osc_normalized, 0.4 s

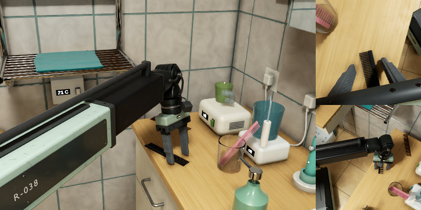R 775 -72 19, -7 -21 -97, -96 30 0, 62. Camera -60 -388 584, 83 39 -41, 43 -90 3

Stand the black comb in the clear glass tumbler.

[-0.002, -0.010, -0.028, 0.377, -0.115, 0.000, -0.13]
